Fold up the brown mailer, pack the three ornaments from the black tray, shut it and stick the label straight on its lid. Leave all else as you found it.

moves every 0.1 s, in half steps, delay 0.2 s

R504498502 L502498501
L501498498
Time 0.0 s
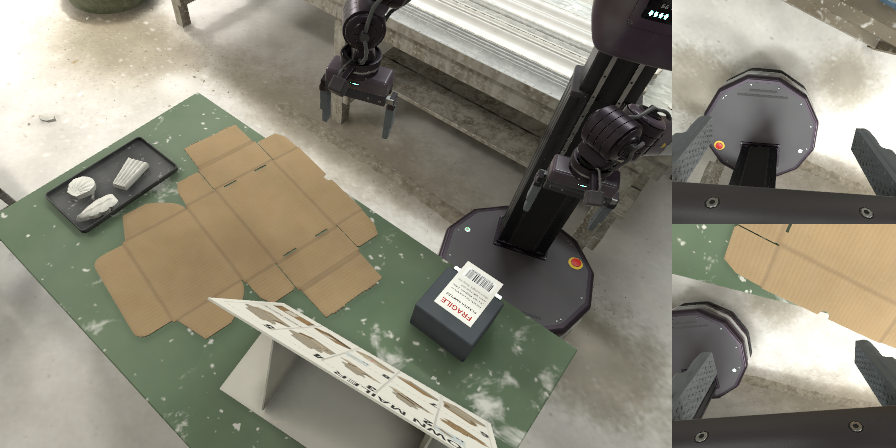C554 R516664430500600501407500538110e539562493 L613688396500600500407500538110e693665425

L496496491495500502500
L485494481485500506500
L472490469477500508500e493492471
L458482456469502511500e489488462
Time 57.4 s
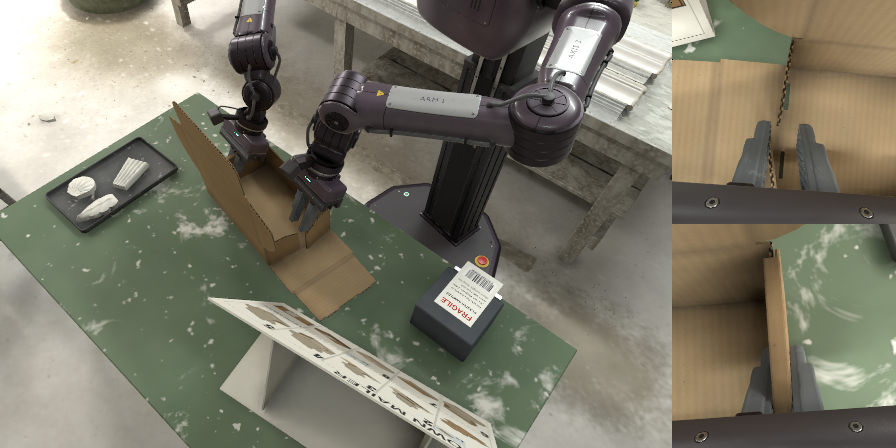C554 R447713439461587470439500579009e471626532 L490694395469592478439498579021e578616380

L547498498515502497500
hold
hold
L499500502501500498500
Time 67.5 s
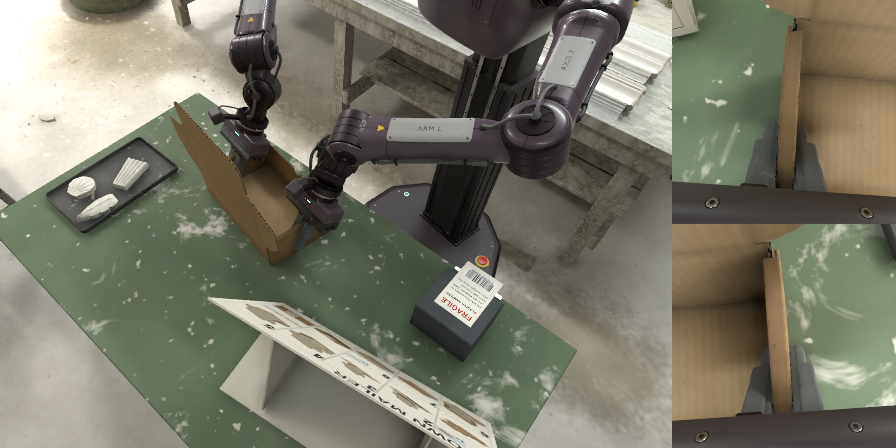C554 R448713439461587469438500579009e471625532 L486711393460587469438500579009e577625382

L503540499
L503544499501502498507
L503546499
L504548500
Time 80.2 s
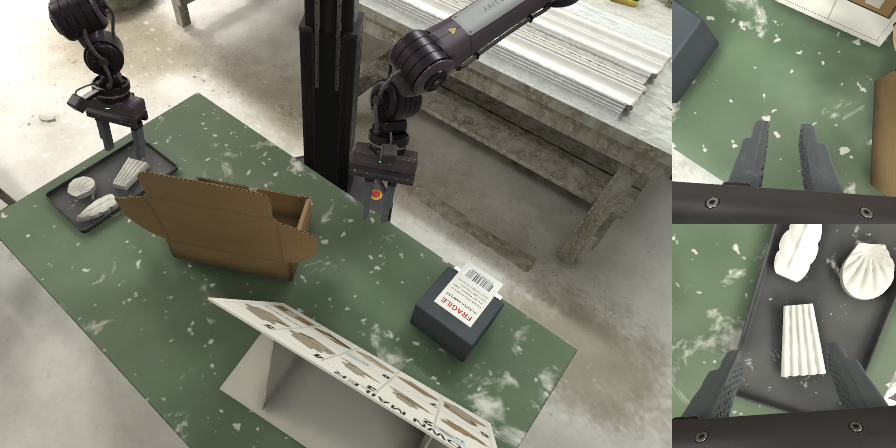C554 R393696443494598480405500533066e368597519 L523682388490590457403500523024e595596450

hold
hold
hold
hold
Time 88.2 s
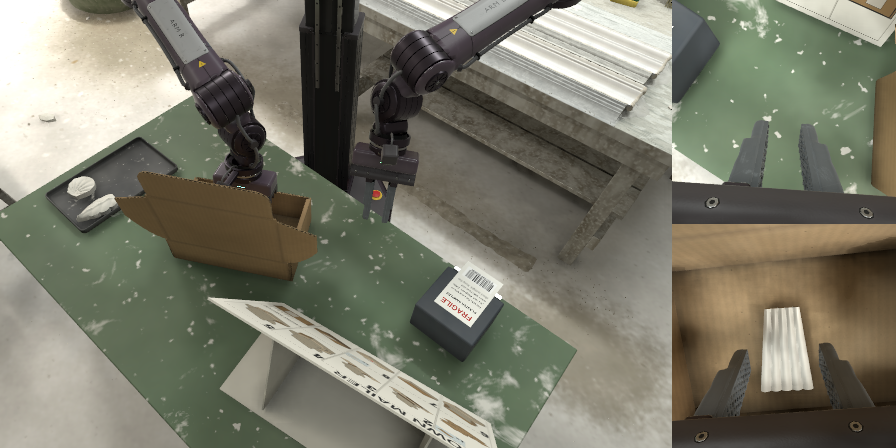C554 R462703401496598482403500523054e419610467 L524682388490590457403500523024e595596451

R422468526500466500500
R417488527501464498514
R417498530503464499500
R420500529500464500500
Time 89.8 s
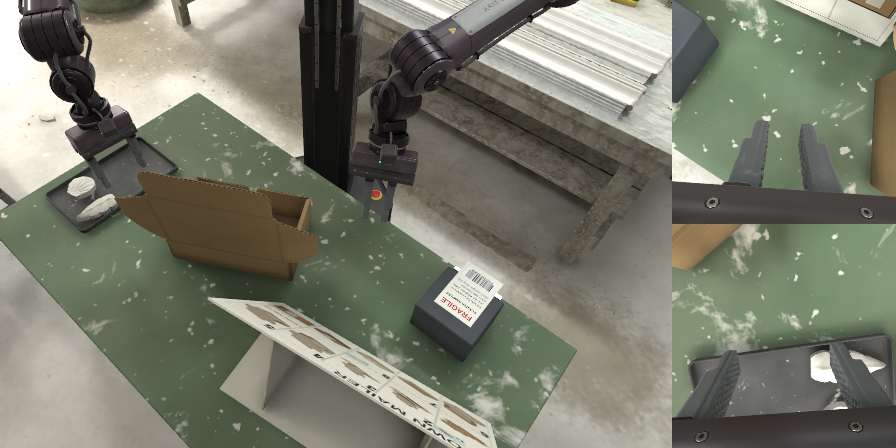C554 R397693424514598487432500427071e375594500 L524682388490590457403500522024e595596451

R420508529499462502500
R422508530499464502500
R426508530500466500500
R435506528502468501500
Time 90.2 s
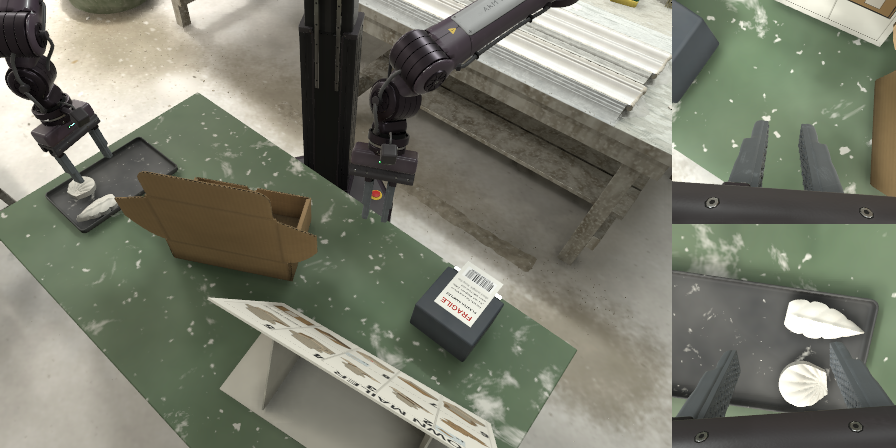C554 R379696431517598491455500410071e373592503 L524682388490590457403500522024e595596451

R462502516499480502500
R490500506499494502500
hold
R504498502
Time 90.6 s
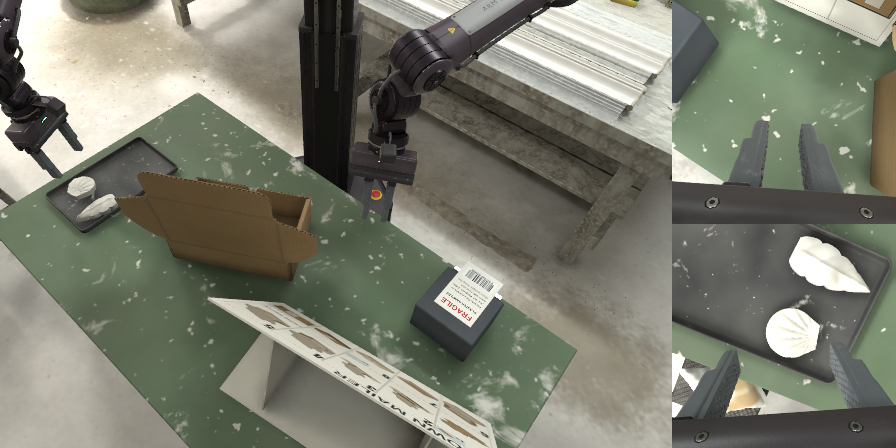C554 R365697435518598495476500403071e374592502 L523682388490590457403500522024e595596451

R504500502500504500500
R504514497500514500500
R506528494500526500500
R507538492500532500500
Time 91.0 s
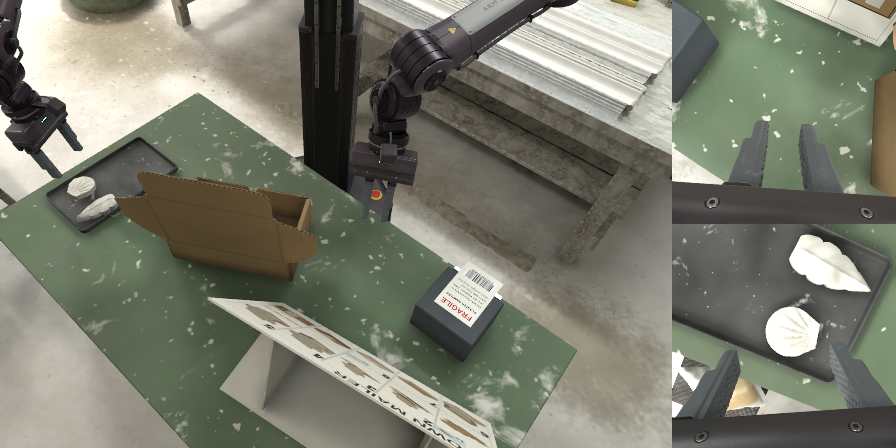C554 R365697436518598495476500403071e374592502 L524681388490590457403500522024e595596451

R506544494500532500500
R506544497500522500500
R504540500499510502500
R503528499
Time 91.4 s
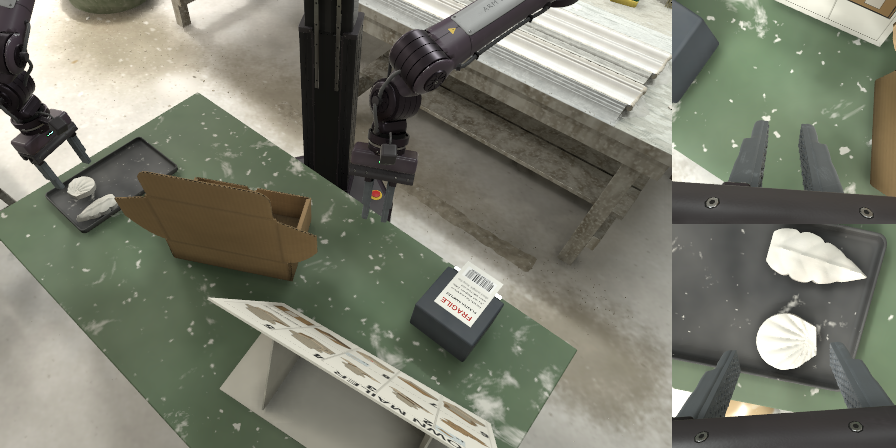C554 R366706434517598492455500411071e375598501 L524682388490590457403500522024e595596451

R501518503500502500500
R503512504
R504508502
R502502501
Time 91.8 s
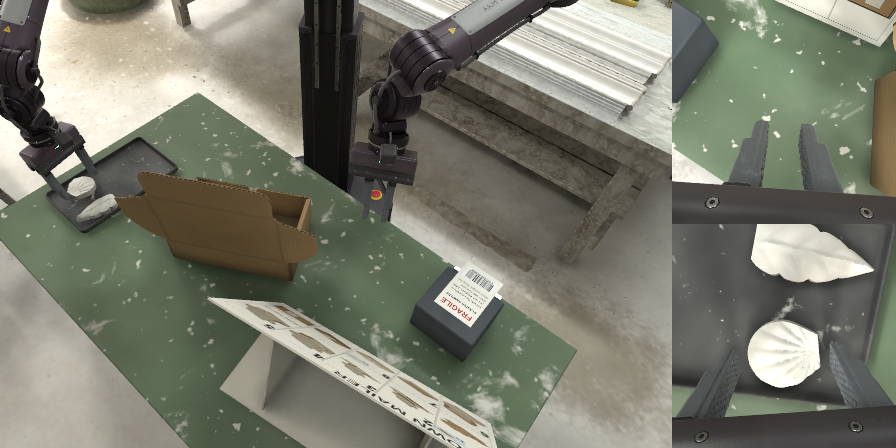C554 R366713433516598491450500413071e377602499 L524682388490590457403500522024e595596451

R501500503
hold
R503498504500500500479
hold
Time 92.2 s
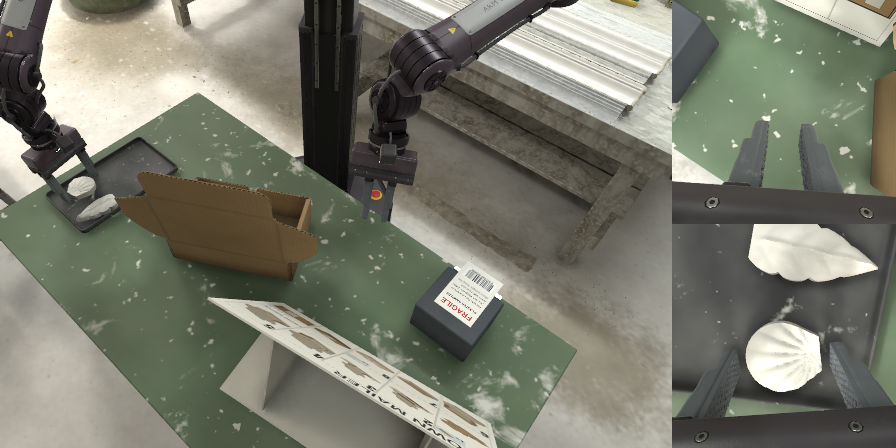C554 R366715433516598491450500413071e378603498 L524682388490590457403500522024e595596451

hold
hold
hold
hold
hold
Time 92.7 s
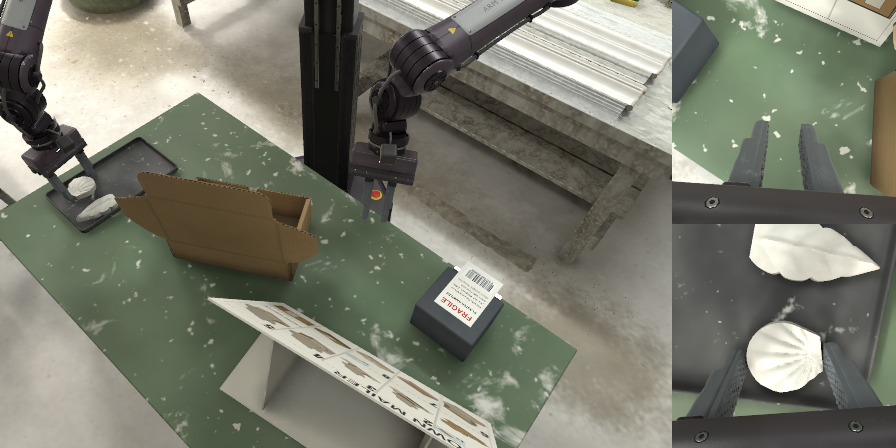C554 R366715433516598491450500413057e378603498 L524682388490590457403500522024e595596451

hold
hold
hold
R504496500
R506496501
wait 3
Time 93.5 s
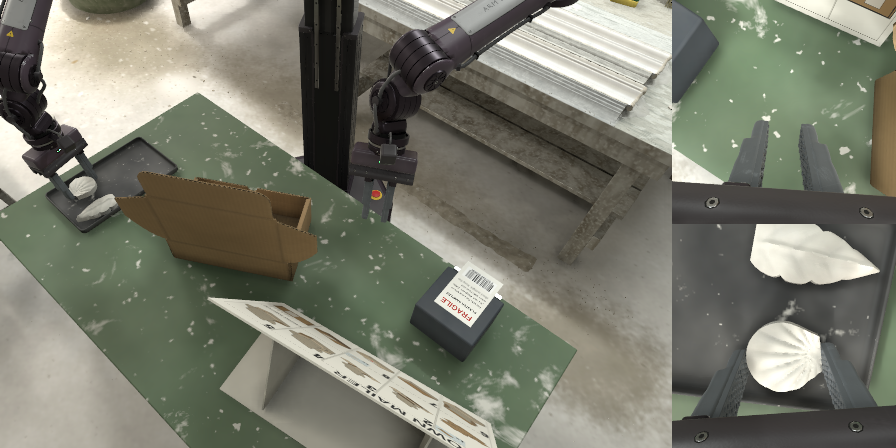C554 R367715433516598491450500413056e378603498 L524682388490590457403500522024e595596451

R504468502e495478502
R509440500499502502500
R531428489500514500500
R554434480500526500500
R569454469500532500500
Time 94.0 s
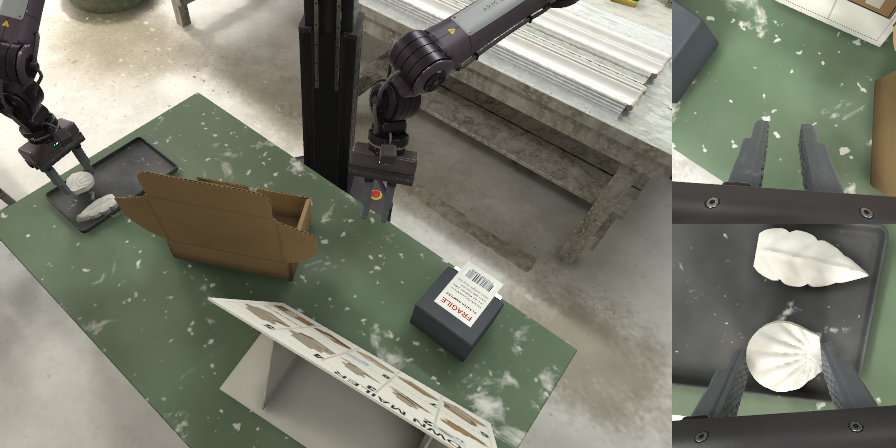C554 R367708433516598490449500414056e375598501 L523682388490590457403500523024e595596451

R577476467500536500500
R584486464501538498500
R581486464500538500500
R581486464498536499500e520508463
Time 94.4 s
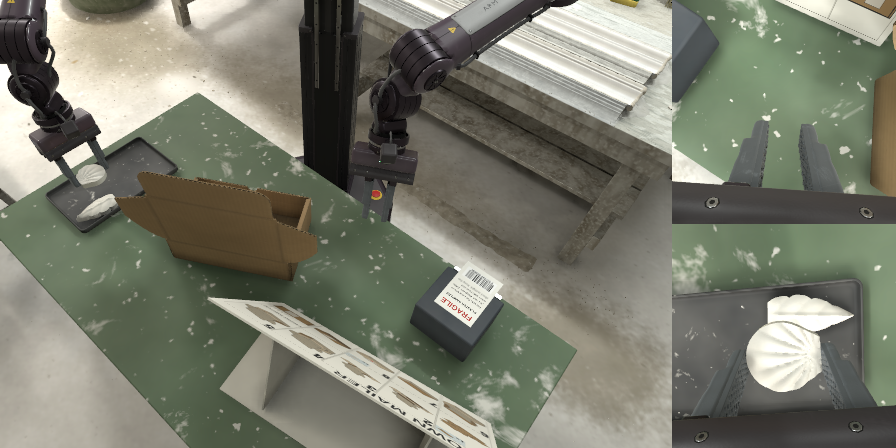C554 R379699428513598487433500426056e374596503 L524681389490590457403500522024e595596451

R579486468498536499500e523508462
R579484468500538500500e527508458
R579484468500538500500
R580484466500538500500
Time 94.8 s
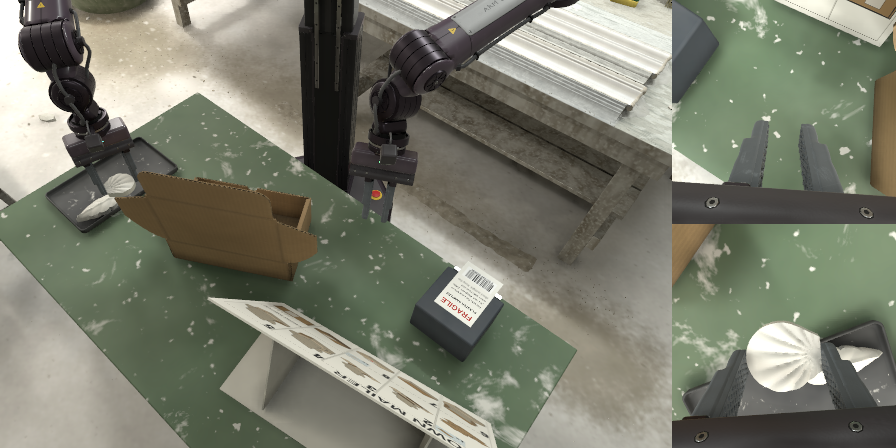C554 R397696419510598484415500448056e377597497 L524682388490590457403500522024e595596451

R579484468500538500500
R579484468500538500500
R581486469500538500500
R579486468500538500500
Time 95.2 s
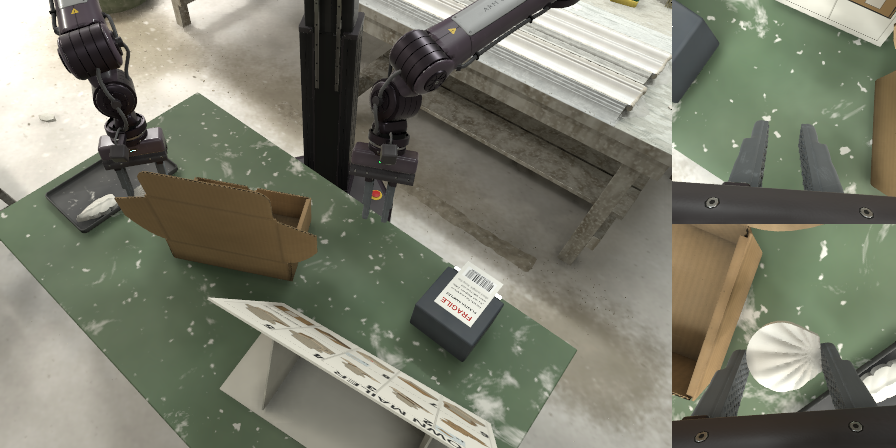C554 R416693410504598482402500479056e384600487 L524682388490590457403500522024e595596451

R576486469500538500500e568506446
R574486470500534500500e571500450
R566486475498530499500e568500455
R540490485498520499500
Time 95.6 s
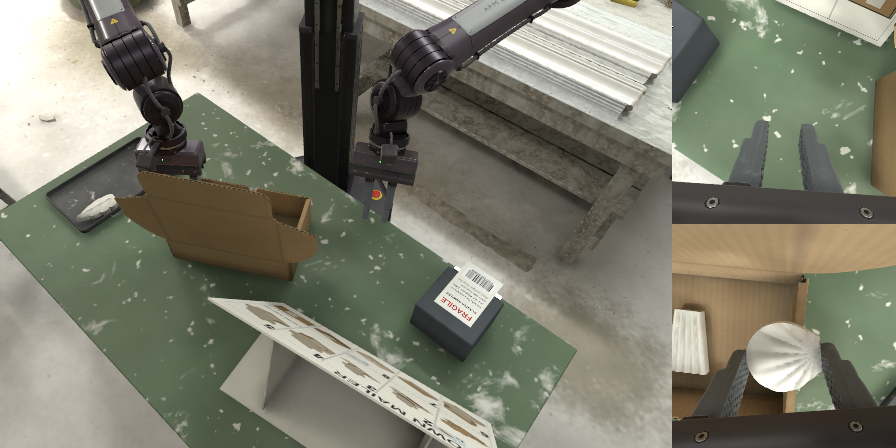C554 R434690403498598482400500508056e397602476 L524682388490590457403500522024e595596451

hold
hold
hold
hold
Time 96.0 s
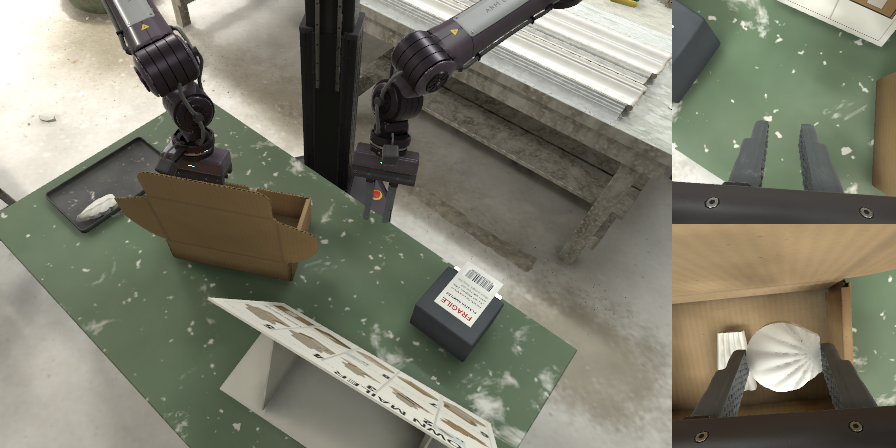C554 R444688398496598482403500523056e405602471 L524682388490590457403499522024e595596451

hold
R501500503
R498500504
R496500503
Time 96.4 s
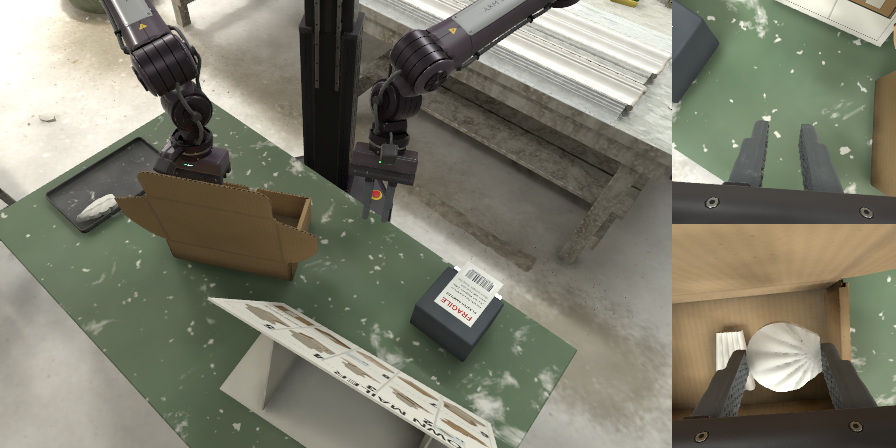C554 R443688398496598482403500523056e405602471 L524682388490590457403500522024e595596451

hold
hold
hold
R500530504
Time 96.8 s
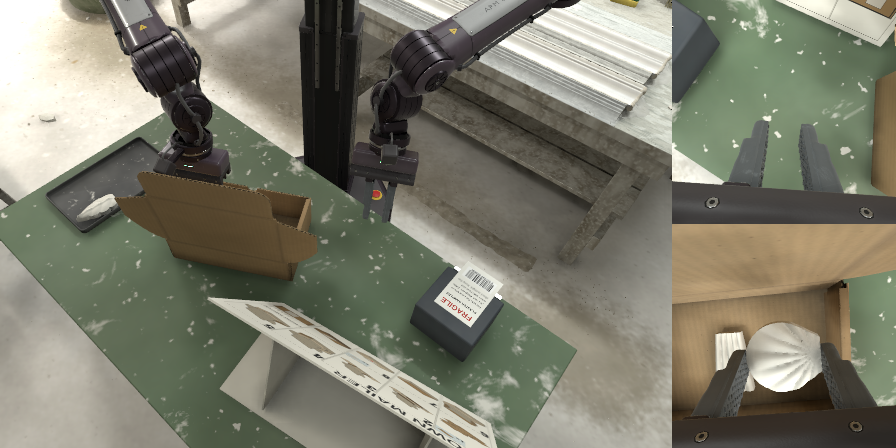C554 R443688398496598482403500523056e405602471 L524682388490590457403500522024e595596451

R500566504
R500584500
R498586499
R499574502
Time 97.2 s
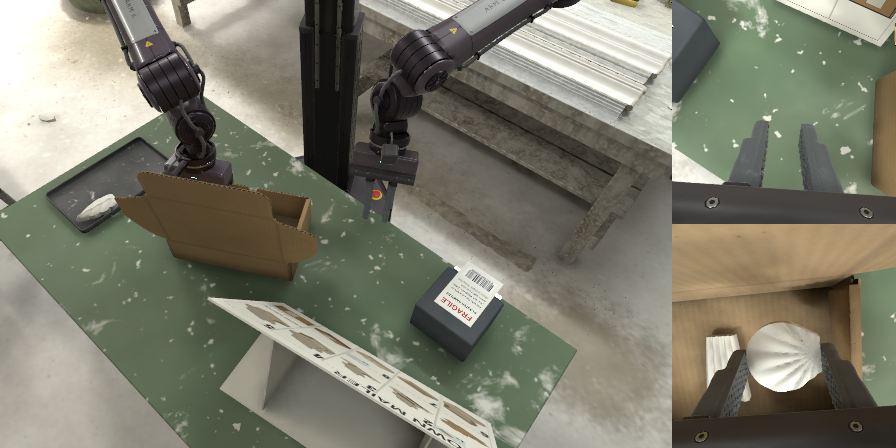C554 R443698398496598482403500523056e407606471 L524682388490590457403500522024e595596451

R501554503
R501534503
R500518504499500502514
R497506505500500500511
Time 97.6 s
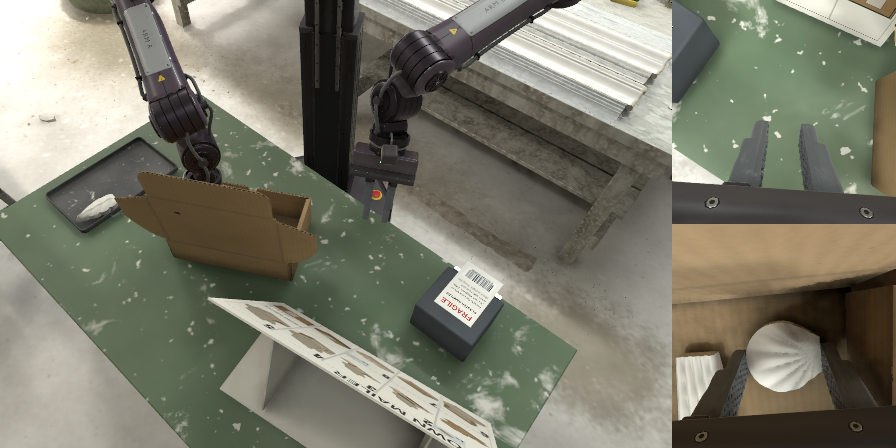C554 R443713398496598482403500523056e413613471 L524682388490590457403500522024e595596451

hold
hold
hold
R501498503
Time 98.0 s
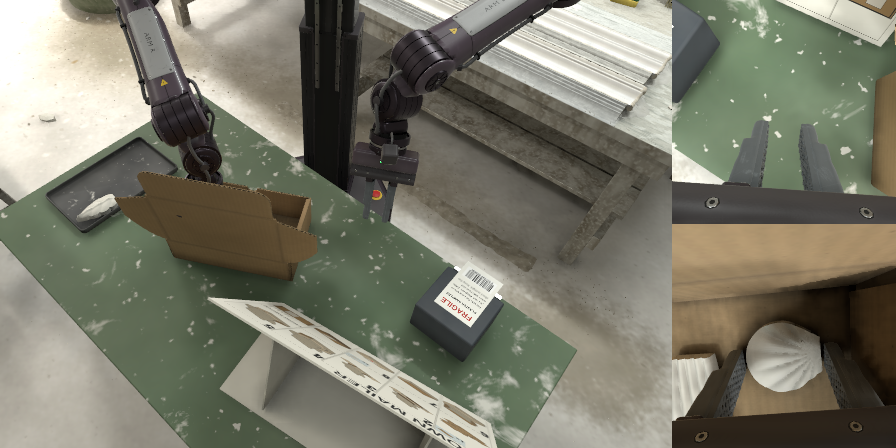C554 R443715398496598482403500523062e414615471 L524682388490590457403500522024e595596451

hold
hold
R498498504
hold
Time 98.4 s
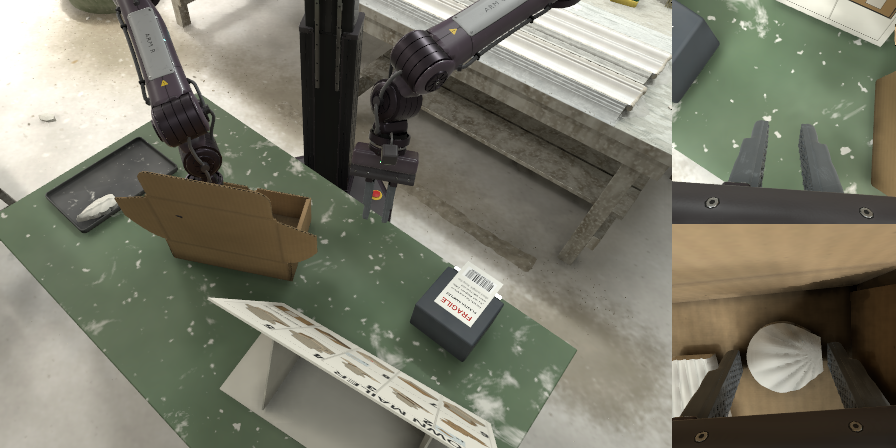C554 R443715398496598482403500523067e415615471 L524682388490590457403500522024e595596451

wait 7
R498464504
R498430504e479466493
R495408504e472454494
R487400507500502500491
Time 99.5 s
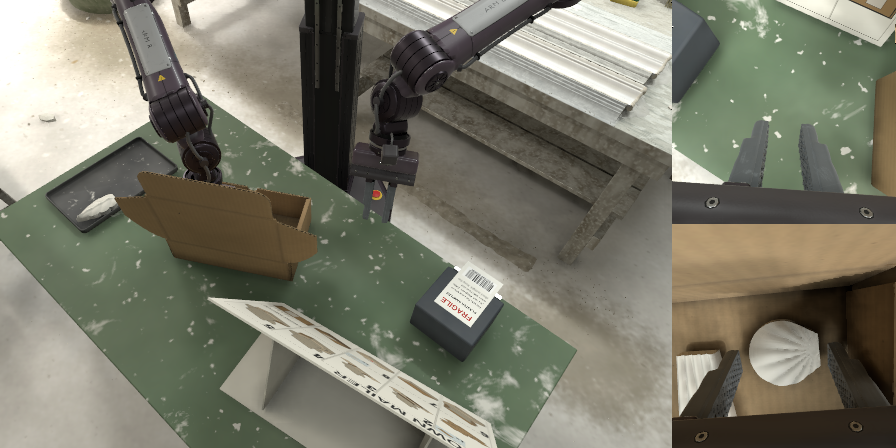C554 R443710398496598482403500523067e413614471 L524682388490590457403500522024e595596451

R460414515500508500500
R429440525500516500483
R405472532502520501500
R397496535502520501491
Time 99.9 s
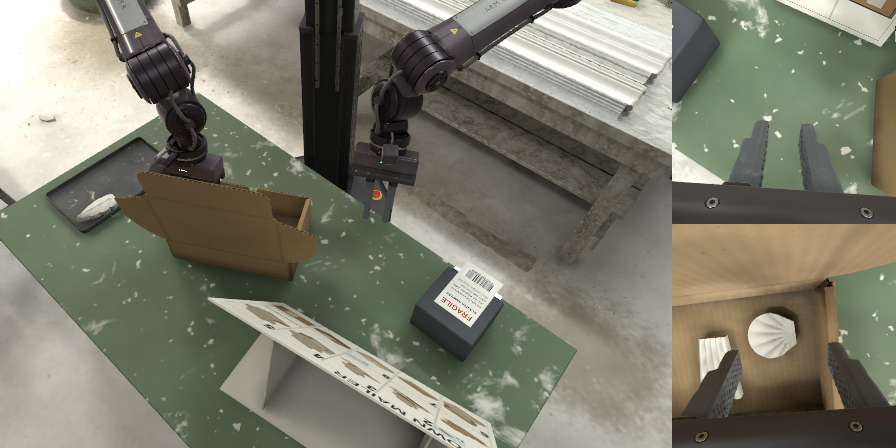C554 R437691400495598481404500527065e403604473 L524682388490590457403499522024e595596451

R398510538500520500500e450496541
R398514536500522500500
R398514536500522500500
R400518537500522500500
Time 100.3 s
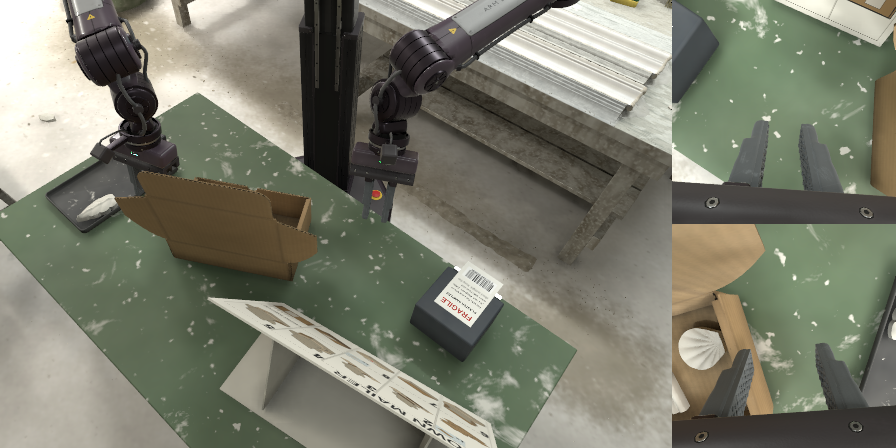C554 R415691407492598483409500542049e390602482 L524682388490590457403500523024e595596451

R398518536500520500500
R399516534500520500500
R410514531500520500500e481494526
R426514528500516500500
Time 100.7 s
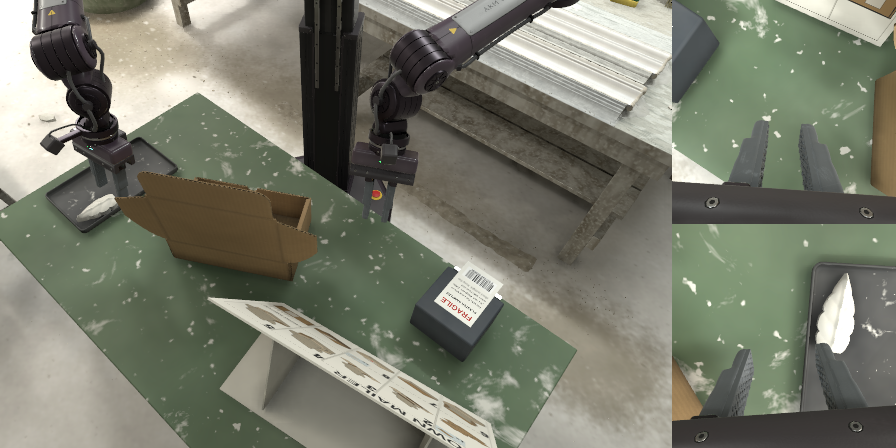C554 R392695415489598485417500556049e381603493 L524682388490590457403500522024e595596451

R460506515
R490502506500502500500
hold
hold
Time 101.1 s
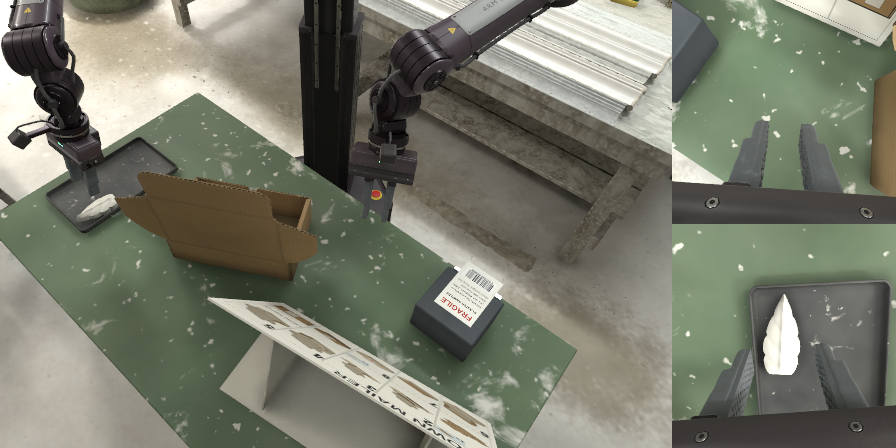C554 R379697419488598486423500564049e378602498 L524682389490590457403500522024e595596451

hold
R501498503
hold
R502498501
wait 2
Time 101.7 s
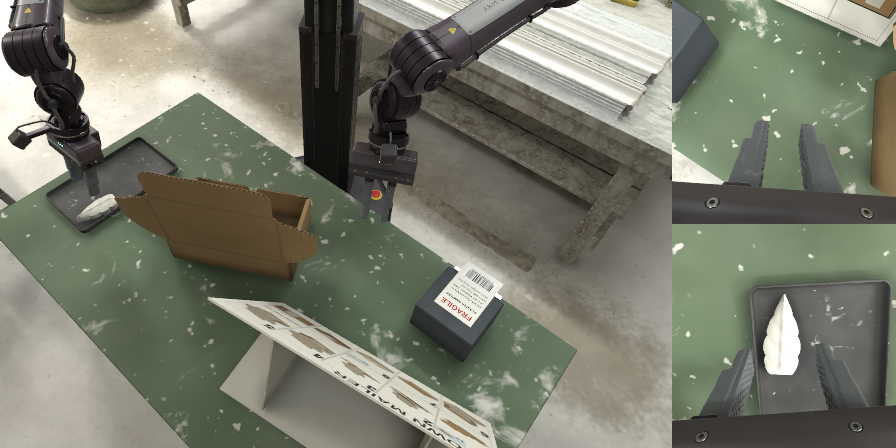C554 R379697419488598486423500564049e378602498 L524682388490590457403500522024e595596451

hold
R489516494500506500495
R479534484500512500490
R477544480500514500500
R480546482499512502500
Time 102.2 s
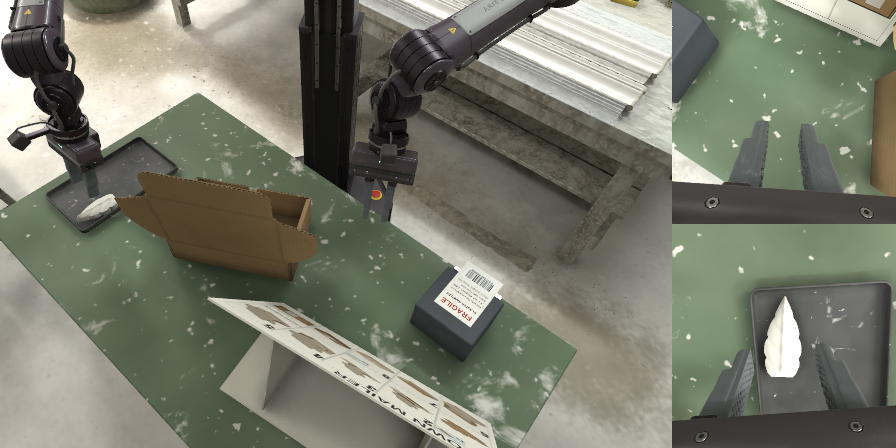C554 R378699418488598486424500565049e379603497 L524681389490590457403500522024e595596451

R489542492499506502500
R496530498
R499522502
R501516503
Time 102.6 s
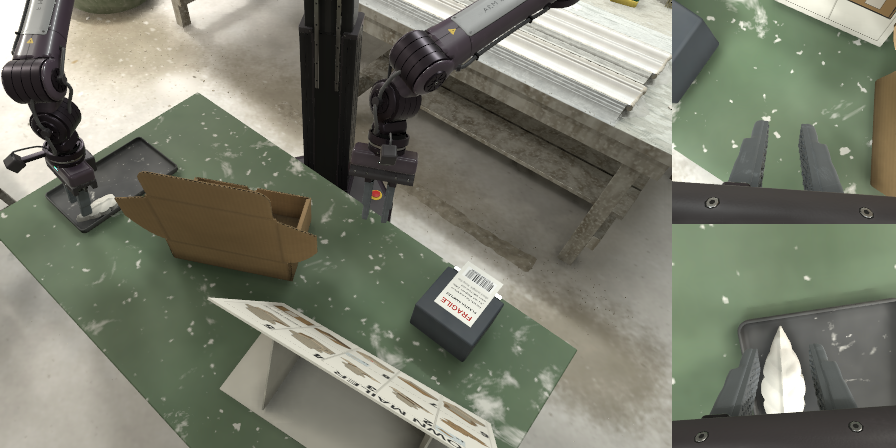C554 R374709414487598487430500571039e384608491 L524682388490590457403500523024e595596451

R504514502
R504512502500502500500
R507506508
R513498514
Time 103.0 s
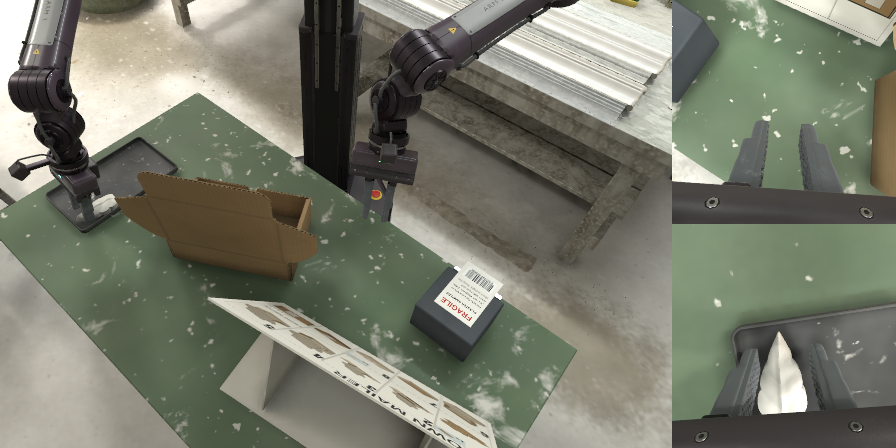C554 R373713414487598487430500571039e387611490 L524681389490590457403500522024e595596451

R514496517
R514498517
hold
hold
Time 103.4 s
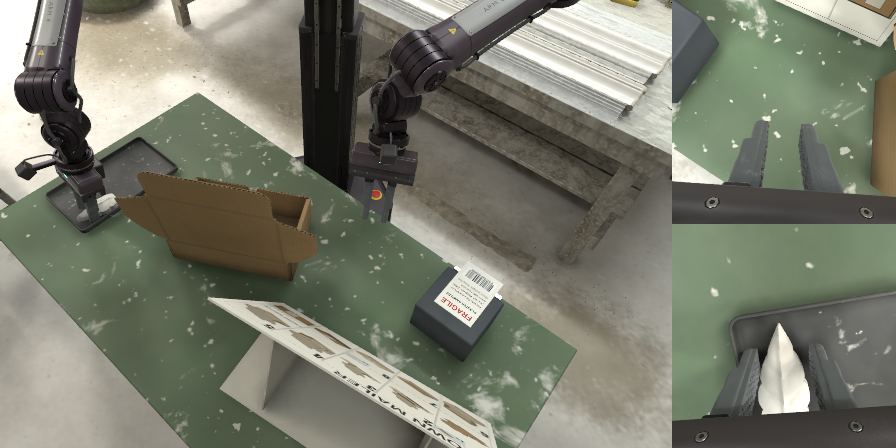C554 R376715416487598487430500572039e385611492 L524682388490590457403500523024e595596451

hold
R504498502500500500488
hold
hold
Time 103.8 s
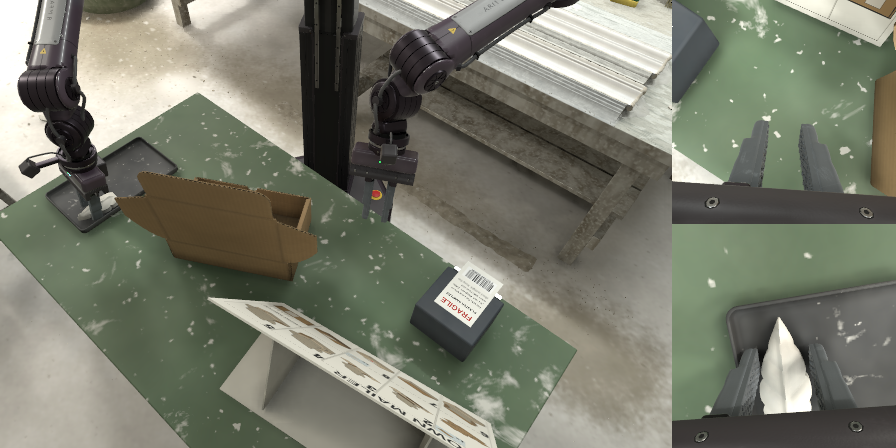C554 R376715417486598487431500572039e385611492 L524682388490590457403500522024e595596451

hold
hold
hold
hold
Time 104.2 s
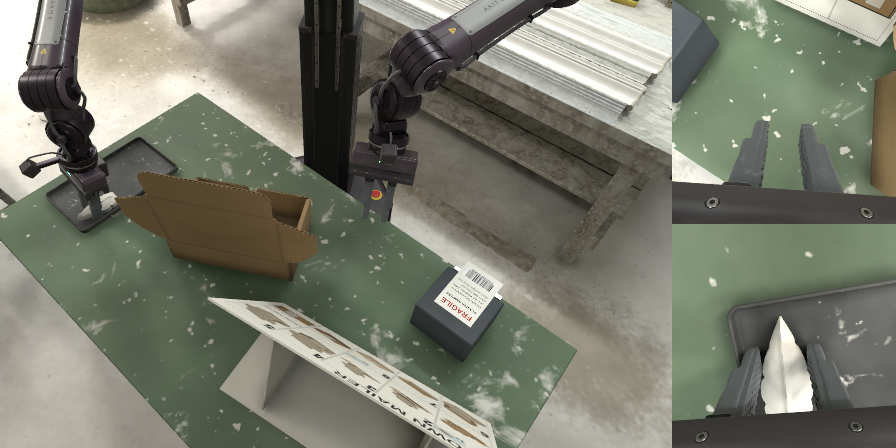C554 R377715417486598487431500572035e385611492 L524682388490590457403500522024e595596451

hold
R501470503
R505440503500498500500
R523424496500496500500e486464501
R546420491500492500500
R569430485500488500500
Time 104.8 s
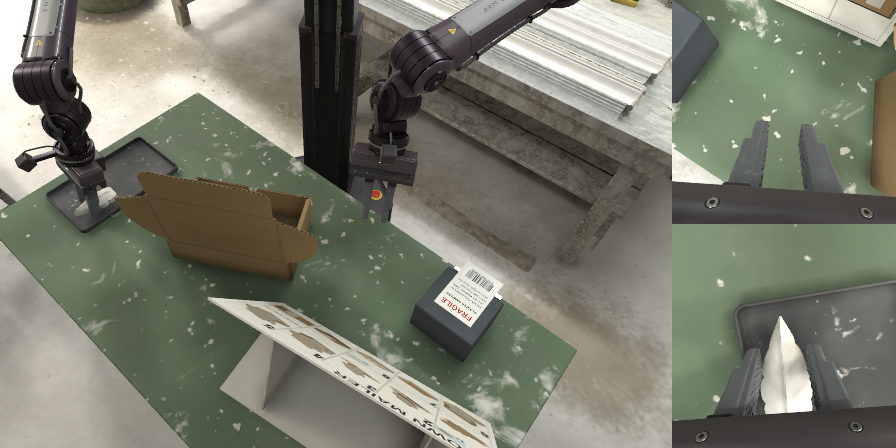C554 R377709417487598487430500572035e382608494 L524682388490590457403500522024e595596451

R587444483500486500500
R593452480500486500500
R593454480500486500500
R591452479500486500500e533488456
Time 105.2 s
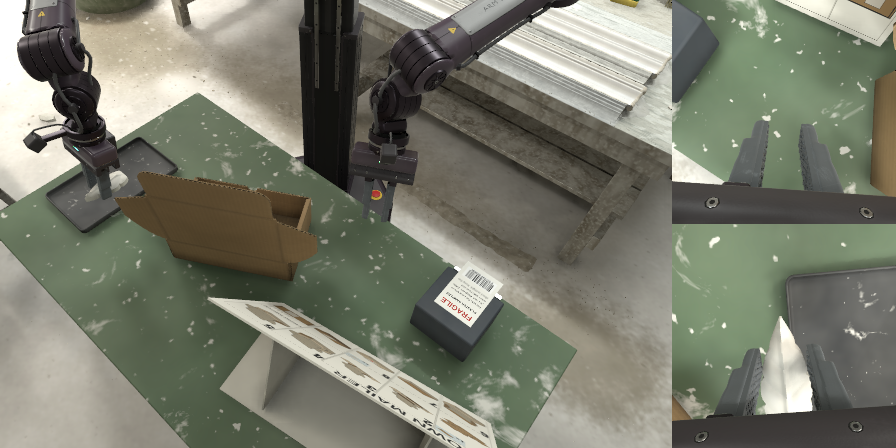C554 R391694414488598486424500565035e381603492 L524682388490590457403500522024e595596451

R593452480500484500500e537484454
R595456481500484500500e543484451
R595462481501486498500e547474448
R598476478501484498500e553478449
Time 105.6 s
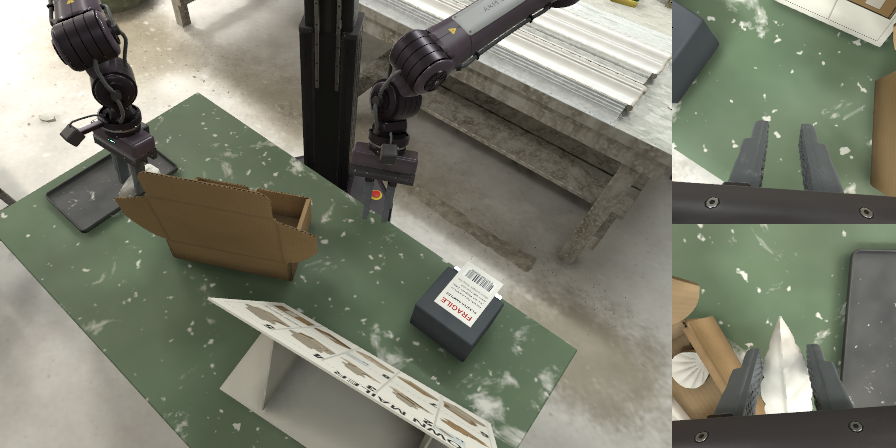C554 R411683408489598484417500556035e387600485 L524681388490590457403500522024e595596451

R600492479500484500500e560494453
R602508480500484500500
R598518478500484500500
R597524480498484499500
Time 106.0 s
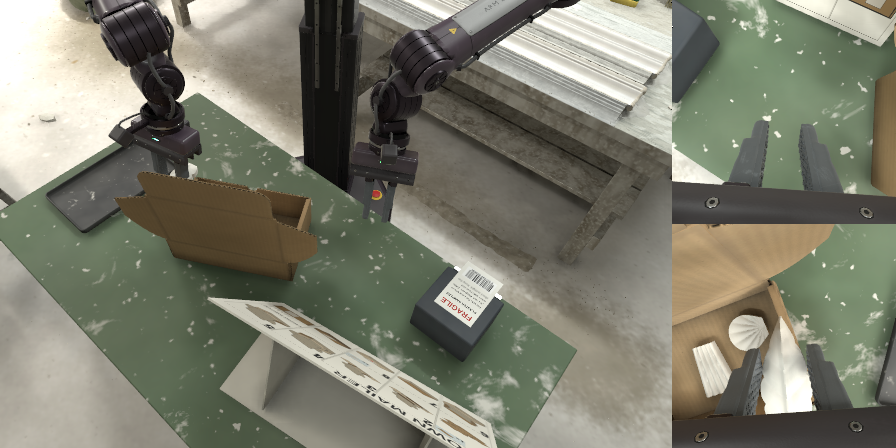C554 R433678403492598484411500546035e398596474 L524682388490590457403500522024e595596451

R597524480498484499500
R597522480500484500500
R596520479500484500500
R587520482498484499500
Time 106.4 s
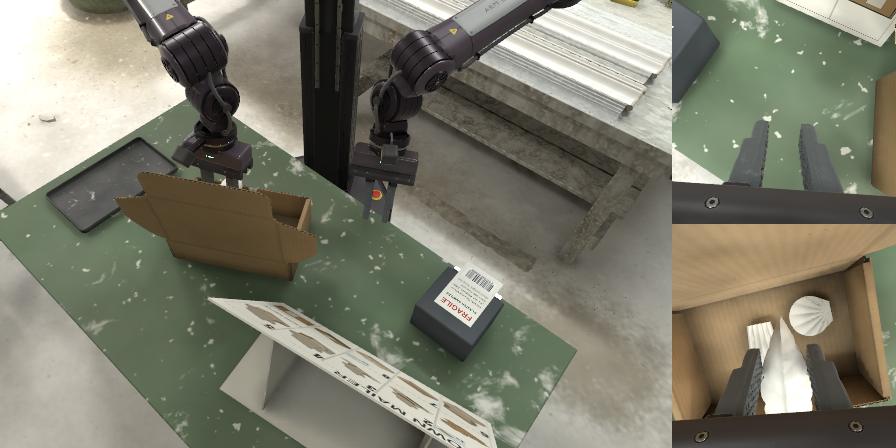C554 R456684398494598483406500535035e414599466 L524682388490590457403500522024e595596451

R571516486498488499500
R540506494498494499500
hold
hold
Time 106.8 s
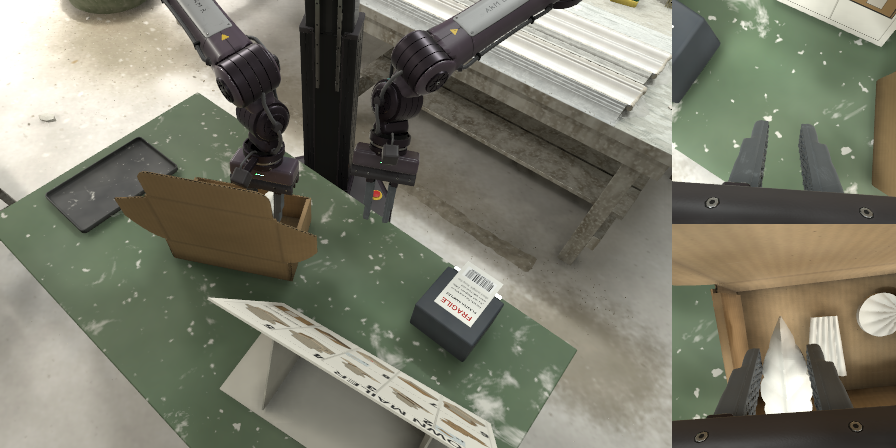C554 R475688393496598482403500524035e433602462 L524682388490590457403499522024e595596451

R495498504500500500500
hold
hold
R500530504e521506500
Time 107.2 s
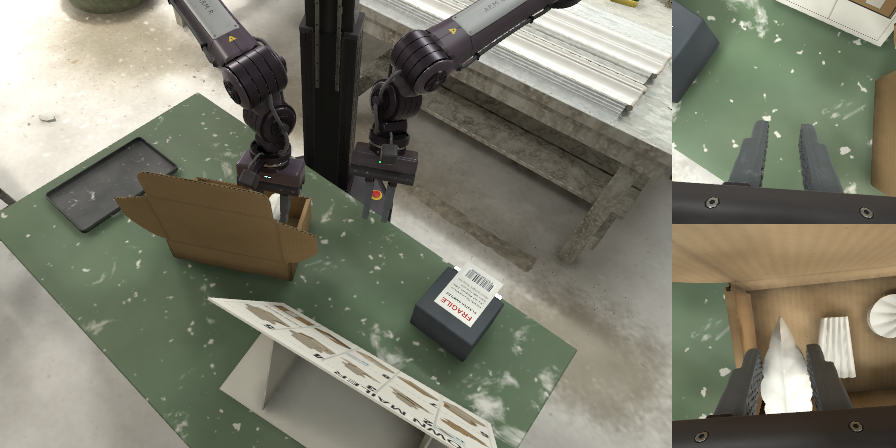C554 R476688393496598482403500523035e435602462 L524682388490590457403500523024e595596451

R497564505e529522505
R494582503
R494586503
R494572506
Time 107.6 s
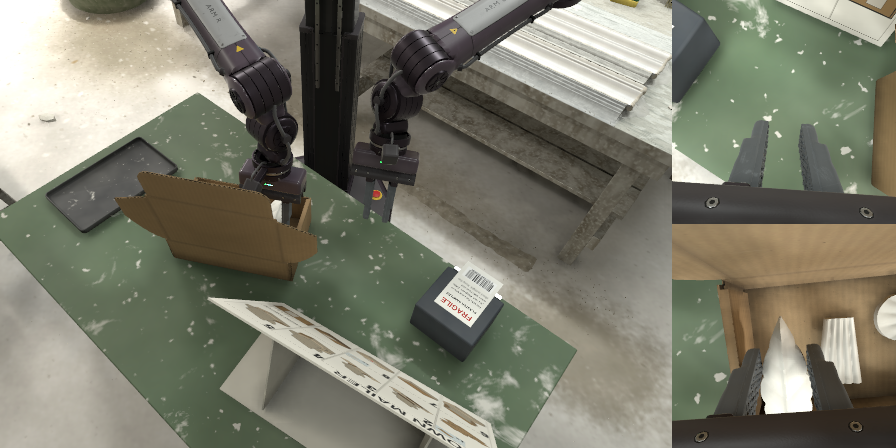C554 R477696393496598482403500523035e438604462 L524682388490590457403499522024e595596451

R494554506
R497534505
R499518506500500500514
R497504505500500500511
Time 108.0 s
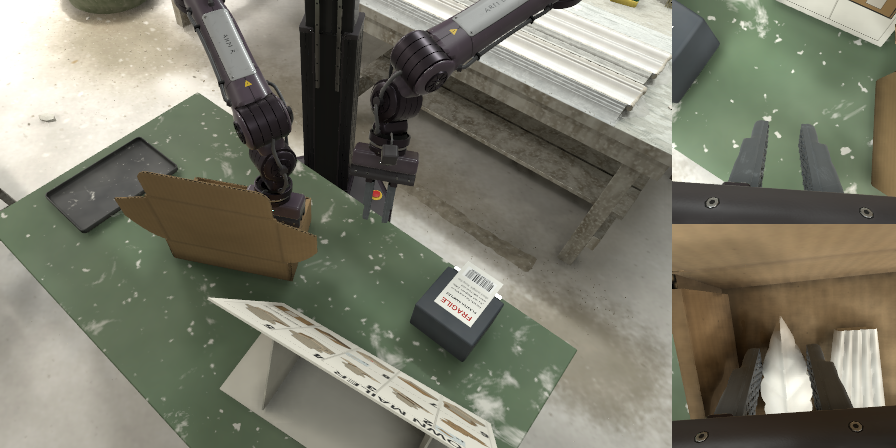C554 R476711393496598482403500523035e446612465 L524682388490590457403500522024e595596451

R496498507
hold
hold
hold
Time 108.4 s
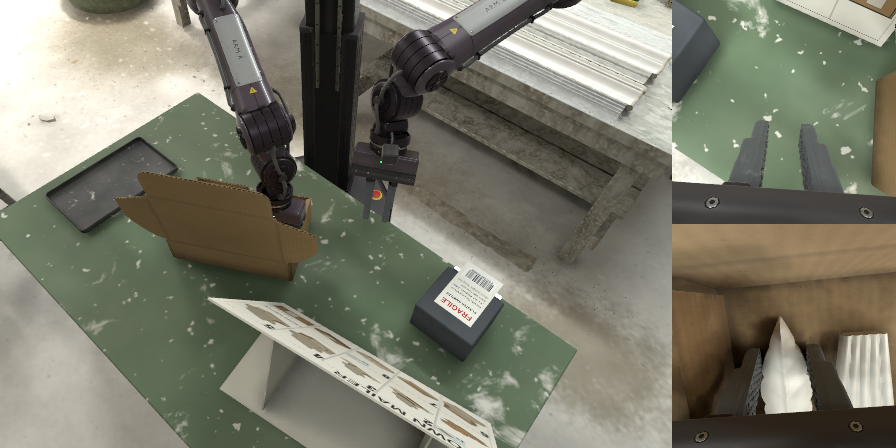C554 R476715392496598482403500523035e450614466 L524682388490590457403500522024e595596451

hold
hold
hold
R499464506 L487486495498516499505
R498430508 L475472487499534497510
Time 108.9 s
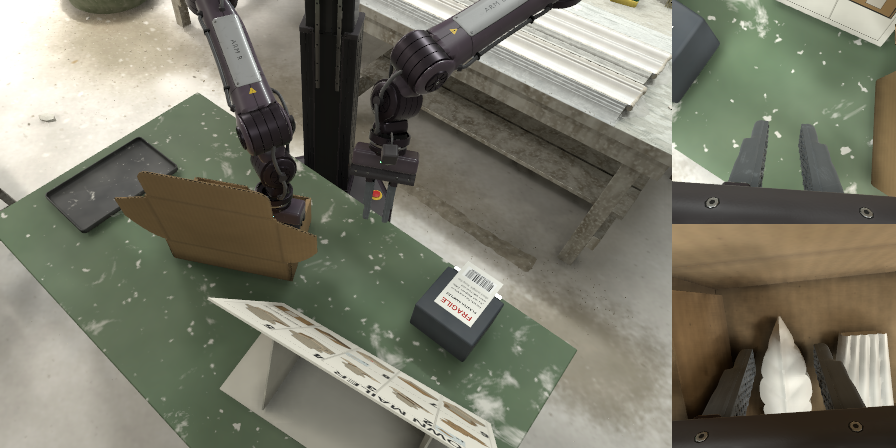C554 R476715392496598482403500523046e450614466 L524682388490590457403500522024e595596451

R493406508 L470466484499538497500
R491398509498496499504 L471466486499538497514
R479398518498488499500e430448491 L474468486499538497500
R464406528497478501503 L475468487499538497508
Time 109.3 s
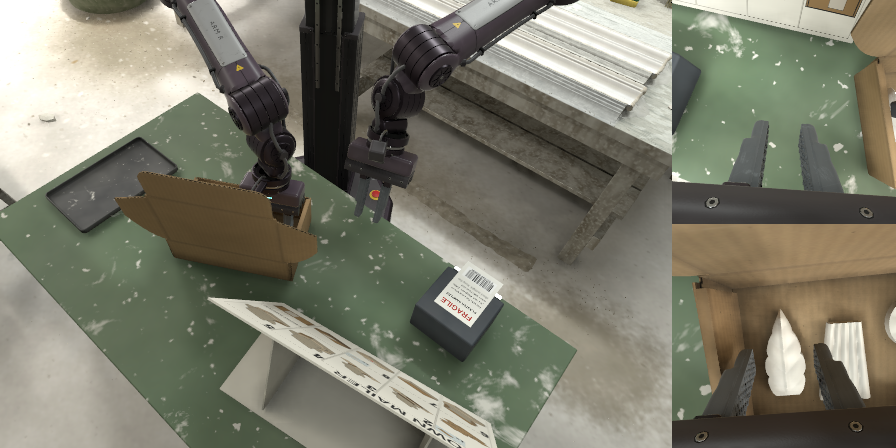C554 R476703393496598482403500523046e439608463 L520677386483590460409501541024e595594450

R452422538496470500500 L474468486497538496500e479482484
R444436545496466498500 L472468485497538496505e479482484
R439444544496464498500 L473470487499536497500e474480481
R440446543496462500500 L474470486499536497503e475486484
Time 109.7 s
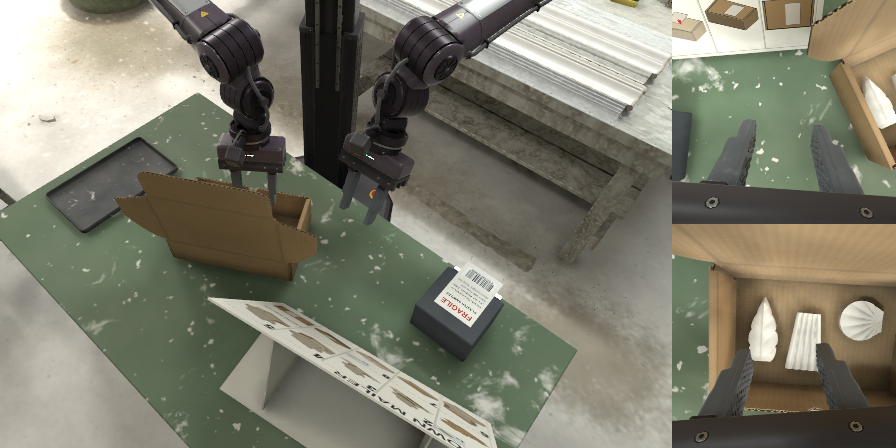C554 R468681399500597478400501504049e418598464 L514670381472590466428504569048e592591448

R440446543496462500500 L475472484499538497500e470488484
R442444544494464499504 L475476487499538497503e465486481
R442446544494464499500 L477480488499536497500e461486479
R441446545496462500506 L474482488499536497500
